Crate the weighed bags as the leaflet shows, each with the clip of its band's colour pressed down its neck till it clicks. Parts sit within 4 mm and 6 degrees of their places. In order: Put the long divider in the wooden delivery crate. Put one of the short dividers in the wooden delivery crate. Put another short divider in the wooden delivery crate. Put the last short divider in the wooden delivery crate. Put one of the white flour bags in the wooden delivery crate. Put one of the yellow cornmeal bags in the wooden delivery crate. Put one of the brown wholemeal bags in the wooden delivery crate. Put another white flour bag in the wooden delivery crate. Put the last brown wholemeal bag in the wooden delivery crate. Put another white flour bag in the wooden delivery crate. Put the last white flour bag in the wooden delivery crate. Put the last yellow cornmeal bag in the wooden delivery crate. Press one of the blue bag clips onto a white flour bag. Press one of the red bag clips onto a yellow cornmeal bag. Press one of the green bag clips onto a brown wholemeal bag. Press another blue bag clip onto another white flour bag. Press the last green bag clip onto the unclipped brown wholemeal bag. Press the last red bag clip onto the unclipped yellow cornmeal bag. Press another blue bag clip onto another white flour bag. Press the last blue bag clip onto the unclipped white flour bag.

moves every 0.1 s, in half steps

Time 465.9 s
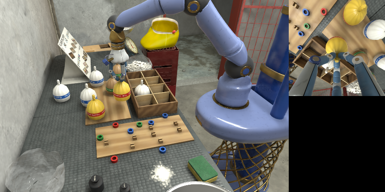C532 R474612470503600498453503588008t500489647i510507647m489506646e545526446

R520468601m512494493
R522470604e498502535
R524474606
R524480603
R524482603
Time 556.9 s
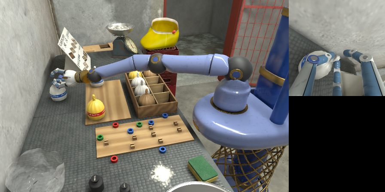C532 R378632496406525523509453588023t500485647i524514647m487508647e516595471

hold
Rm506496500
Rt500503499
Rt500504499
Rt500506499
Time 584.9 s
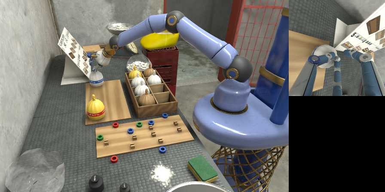C532 R425629532439572532511467594021t500487647i524514647m488509649e535553488

hold
hold
hold
hold
hold
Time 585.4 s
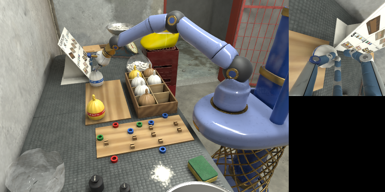C532 R425629532439572533511467594021t500488648i524514647m489509650e535553488

hold
hold
hold
hold
hold
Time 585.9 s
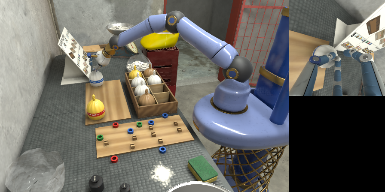C532 R425629532439572533511467594021t500488648i524514647m489509650e535553488

R500490500
R500478500
R503464500
R507452496499498498500
R518444490499492496500
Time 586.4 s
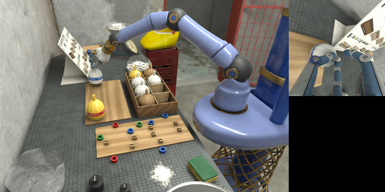C532 R426623532439573532510467594021t500488647i524514647m487509651e537550488

R531442484499488493500
R546442474499482490500
R560442465500476487500
R572444458498470486500
R581448453497466484500
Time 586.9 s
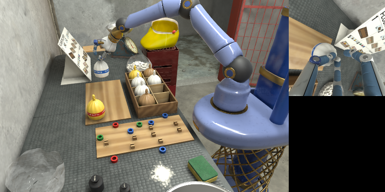C532 R439609524441578522490467594021t500488647i524514647m487509651e552537491

R584454448496462485500e586466527
R581460447496462485500e582476525
R582466449495460488500
R582470449495460488500
R584470450494460490500
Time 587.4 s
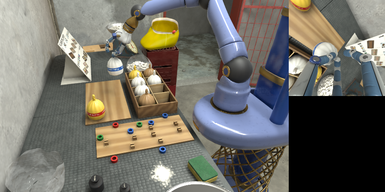C532 R462599510446584501456471585021t500488647i524514647m487509651e574529495

R584472450494460492500
R584476450493460495500e573504522
R584482450493460495500
R582488452493460498500
R584492450492460499500
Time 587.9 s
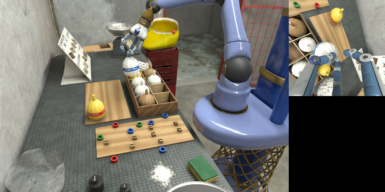C532 R485593497453586480428476565021t500488647i524514647m487509651e594528499

R584494450490460501500
R584496450490460503500
R585502452490460506500e570546533
R583506453490460506500e567554533
R579512451489462509500
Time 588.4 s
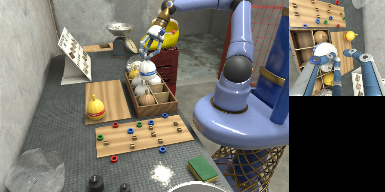C532 R507593484460582459411475538021t500489647i524514647m487509651e613537505

R578518450489462509500
R575526452489466509500
R566534457489470509500
R553542466491476508500
R539548475492482506500
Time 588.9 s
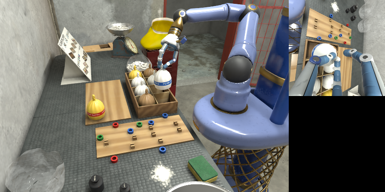C532 R525601473466575443406469515021t500489647i524514647m487509651e627552509

R524546485495490504500
R513542494498494501500
R506532498
R502522499
R500510500500500500500
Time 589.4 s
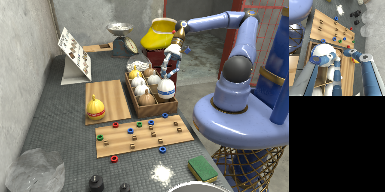C532 R529611471468573439406467510021t500489647i524514647m487509651e629558511

hold
hold
hold
hold
hold
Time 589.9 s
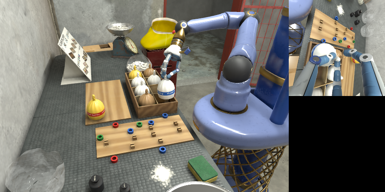C532 R529612471468573439406467510021t500489647i524514647m487509651e629558511

hold
hold
hold
hold
hold
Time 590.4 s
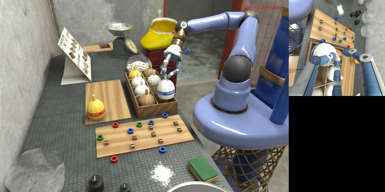C532 R529611471468573439406467510021t500489647i524514647m487509651e629558511

hold
hold
hold
hold
hold
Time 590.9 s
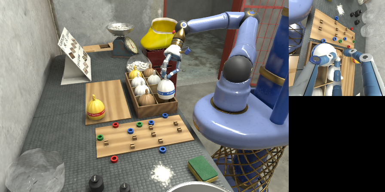C532 R529611471468573439406467510021t500489647i524514647m487509651e629558511

hold
hold
hold
hold
hold
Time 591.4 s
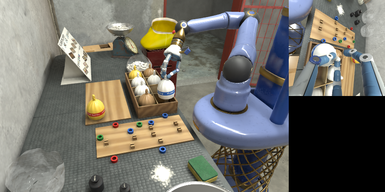C532 R529611471468573439406467510021t500489647i524514647m487509651e629558511

hold
hold
hold
R500500500
R500504500503500503500
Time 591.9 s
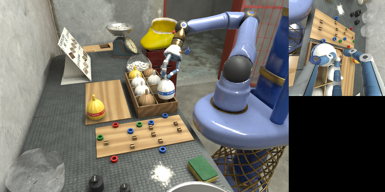C532 R529612471468573439406467510021t500489647i524514647m487509651e629558512

R498508501505500509500
R497518503507500512500
R497526503508500509500e508518504
R498538501505500506500
R500544500
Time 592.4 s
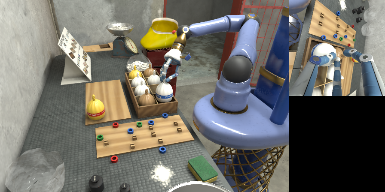C532 R528618471462573443409460508021t500489647i524514647m487509651e631562512

R501546502
R503542500
R503534500
R500524500
R500516500
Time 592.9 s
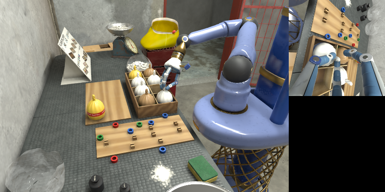C532 R528628471462573443409459508021t500489647i524514647m486509651e630565514

R500508500
hold
hold
hold
R500500500
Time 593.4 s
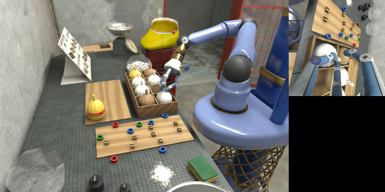C532 R528630471462573443409459508021t500489647i524514647m487509651e630565514

hold
hold
hold
hold
hold
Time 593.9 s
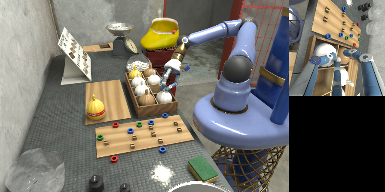C532 R528630471462573443409459508021t500489647i524514647m487509651e630565514

hold
hold
hold
Rt500498500m505494497
Rt500499500m502498499
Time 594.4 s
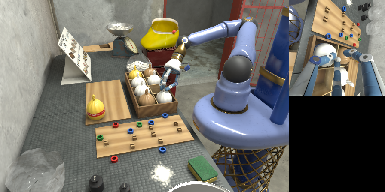C532 R528630471462573443409459508021t500489647i524514647m487509651e630565514

Rm499500500
Rt500501500i501501500m498501500
Rt500499500i502501500m498502500
Rt500498500i503502500m498501500
Rt500493499i506503500m495502499
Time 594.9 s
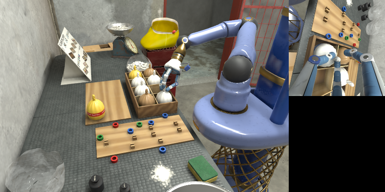C532 R528630471462573443409459508026t500486647i526515647m485511651e630565514

Rt500488499i507504500m492504497
Rt500490499i504502500m494503496
R500500500t500495500i501500500m497501497
Ri498499500
Rt500501500i497498500
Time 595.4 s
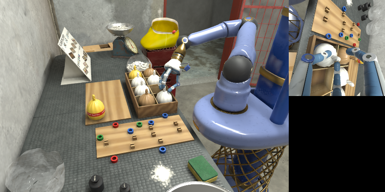C532 R528630471462573443409459508040t500476647i531518647m479513647e630565514

R501498502i496498500m501499499
R503494503i496497500
R502490506i495497500
R506478510i495497500
R507464512i495498500
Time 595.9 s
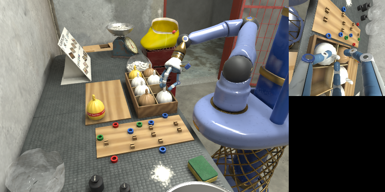C532 R529627473462573443409459508034t500476646i525514647m480512646e631565513

R492454506503500497500i496498500
R471452496506500495500
R439454486511500491500e426444508
R417458479517500489500e395430505
R400466474520500486500
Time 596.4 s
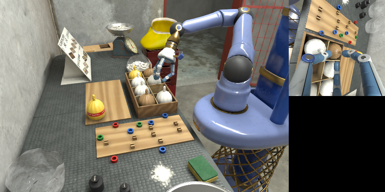C532 R518615472467580450406465505032t500476646i521512647m480512646e617552513

R397474471522500486500
R393480470522500486500
R392484468524500485500e360448458
R389488471525502487500e359464451
R386492473525502487500
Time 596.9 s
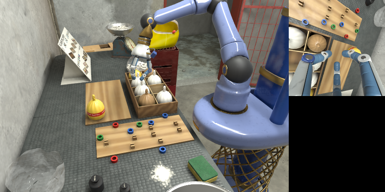C532 R491610465480592467402479499032t500476646i521512647m480512646e580536505

R386496473525502487500
R386498470525500487500
R388498469525500487500e364528426
R386502470525502487500e365546417
R389512471525502487500e369558404
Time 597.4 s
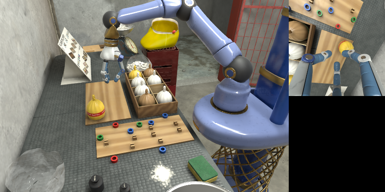C532 R461609458494599487400493496031t500476646i521512647m480512646e543541486

R397522471524500488500e379570393
R421534478521500490500
R444542487515502493500
R471544496
R487544500
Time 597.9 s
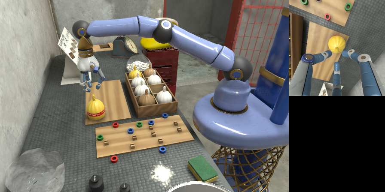C532 R443616453503600500400503496031t500476646i521512647m480512646e520558464

R498528504
hold
hold
hold
hold
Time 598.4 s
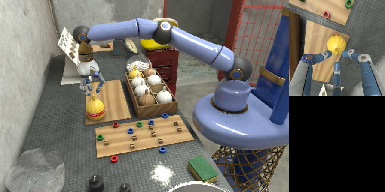C532 R443620453503600501400503496031t500476646i521512647m480512646e520558465

R500500500
hold
hold
hold
hold
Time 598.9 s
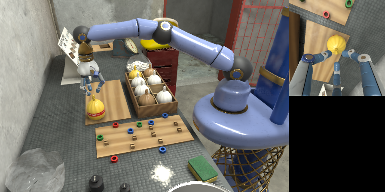C532 R443620453503600501400503496031t500476646i521512647m480512646e520558465

hold
R503522500501498502500i499499500
R506544500t500504500i496497500m504498500
R504544502
R501532502t500504500i496498500m504498500
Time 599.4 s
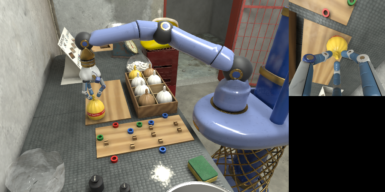C532 R444627454502600502400502495026t500479646i518510647m482511646e521559468

R500518500t500504500i495498500m504497500
Rt500504500i495498500m504497500
Rt500504500i495497500
Rt500504500i495497500m504498500
Rt500504500i495497500m504498500
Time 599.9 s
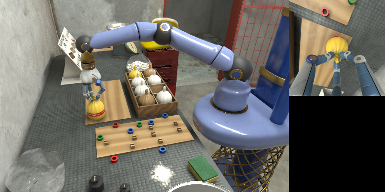C532 R444629454502600502400502495014t500485646i512507647m487507646e521560468

Rt500504500i500500499m504498500
Rt500505500m501500500
R500498500t500503499i494496497m504498498
R500490500t500505497i488493495m508495495
R500480500t500505496i488493494m509494494
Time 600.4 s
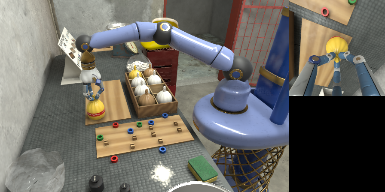C532 R444628454502600502400502495010t500487647i511506647m489507647e521560468

R501462502t500506496m510494494
R510448505t500508496i489494494m511495494
R529432515t500507496i490495495m509496495e525460521
R550426526t500508496m510495494e543448542
R569428539t500509496i488494494m512494494e561434551
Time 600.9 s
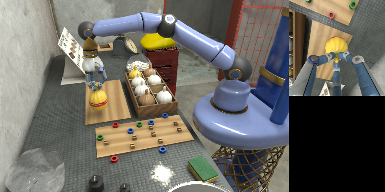C532 R449614457501600502400502495009t500487646i510506647m489506646e527551472

R581434544500500497500i487494493m512494493e574430550
R588442546
R590450547t500509495
R592456548
R594460549e594448531
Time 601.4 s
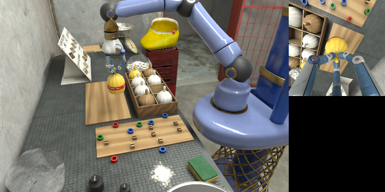C532 R471600468502600502400502495008t500488646i510506647m489506646e549533483

R595466551e594454525
R593472552e595460517
R596478552e599462508
R600484554e598466501
R600494554e597470497
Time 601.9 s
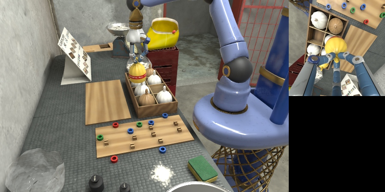C532 R497594482502600502400502495008t500488646i510506647m489506646e575522487

R600506554e594478497
R598524551e588486499
R588542546e572496502
R568558534e549504508
R544564521
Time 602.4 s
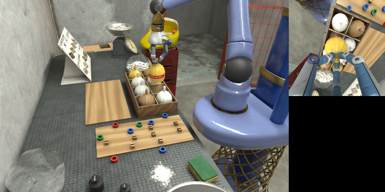C532 R520602494502600502400502495008t500488646i510506647m489506646e596519487

R522556510
R510540505
R503520500
R502506499
hold
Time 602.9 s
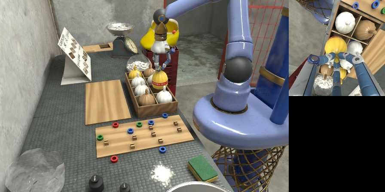C532 R523612495503600502400503495008t500488646i510506647m489506646e596520489

hold
hold
hold
hold
hold
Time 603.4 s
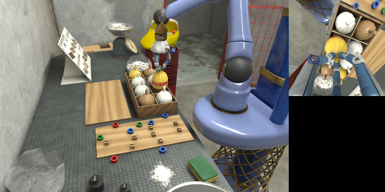C532 R523612495503600502400503495008t500488646i510506647m489506646e596520489

hold
hold
R496504498498500501500
R493512495497500503500
R493522495498500504500
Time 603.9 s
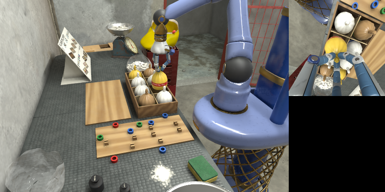C532 R523613495502600501400502495008t500488646i510506647m489506646e596521490

R496530498
R499540498
R500546500e487516522
R500542500
R500536500500500500500
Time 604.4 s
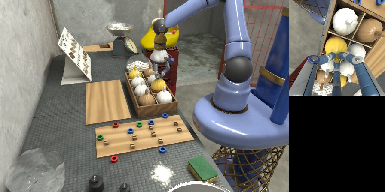C532 R522624495501600501400501495008t500488646i510506647m489506646e593524494

R500526500
R500516500
R502508499
R500504500
R500502500
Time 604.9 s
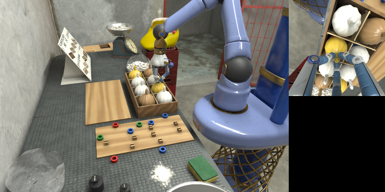C532 R522629494501600501400501495008t500488646i510506647m489506646e591525496

hold
hold
Rt500508496i487494493m513494492
hold
hold
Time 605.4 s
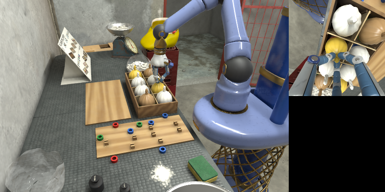C532 R522629494501600501400501495008t500488646i510506647m489506646e591525496

hold
hold
hold
hold
hold
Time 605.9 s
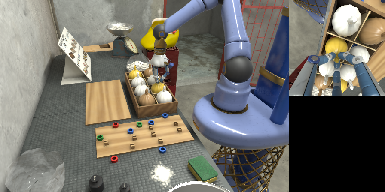C532 R522629494501600501400501495008t500488646i510506647m489506646e591525496

hold
hold
R500500500t500506497i489496495m510495495
Rt500502499i496498498m504498498
Rt500499500i501500500m499500500
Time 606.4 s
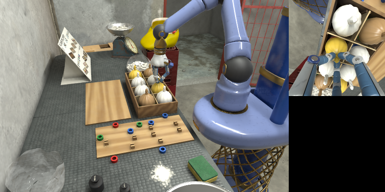C532 R522629494501600501400501495009t500487646i510506647m489506646e591525496

Rt500499500i501501500m499501500
Rt500498500i502501500m499501500
Rt500498500i502501500m499501500
Rt500495500i505503500m496503500
Rt500489500i510506500m491506500
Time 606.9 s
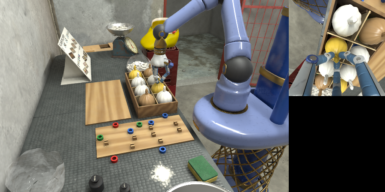C532 R522629494501600501400501495015t500484646i513507647m486508646e591525496

Rt500486500i513508500m488507500
Rt500490500
hold
hold
Rt500499500
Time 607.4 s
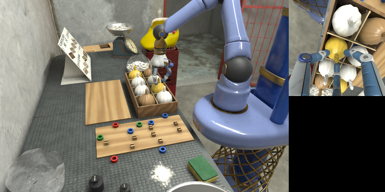C532 R522629494501600501400501495043t500471646i526515647m475515647e591525496

hold
R500498500
R500494500
R500488500
R500474500
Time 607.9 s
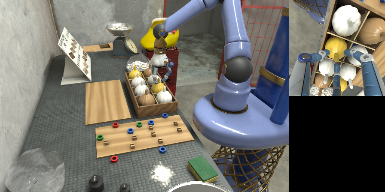C532 R522628494501600501400501495044t500470646i526515647m475515647e591525495

R499460498
R493456485
R483464467
R470476439e474490485
R459488417e457494484
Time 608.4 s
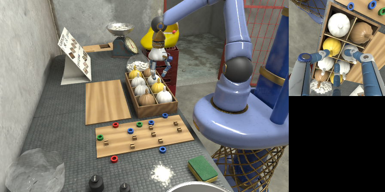C532 R518618487501600501400501495044t500470646i526515647m475515647e590521490

R455500407e442496481
R452506402
R450512401499500498500
R449518399
R449524399e419516479
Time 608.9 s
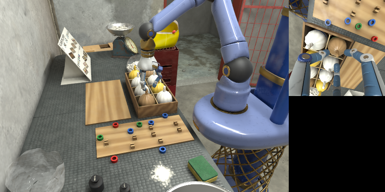C532 R506621462502600501400502495044t500470646i526515647m475515647e572521484

R453526401e419520479
R454530402e417524473
R454536402e415530467
R456544404500500500500e414536463
R459550411e420540460
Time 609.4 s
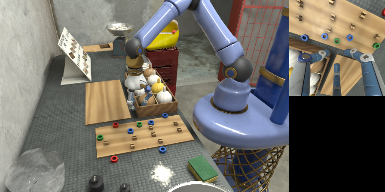C532 R493630436503600501400503495044t500470646i526515647m475515647e549528476

R465556427e429542463
R475560448e444540471
R484554472e460532484
R492544491e478522495
R498526501e490512501
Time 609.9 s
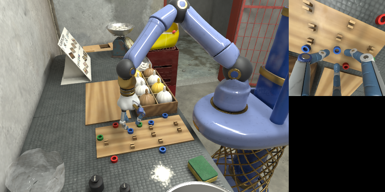C532 R487644423503600501400503495044t500470646i526515647m475515647e535538470

Re498502501
hold
hold
hold
hold
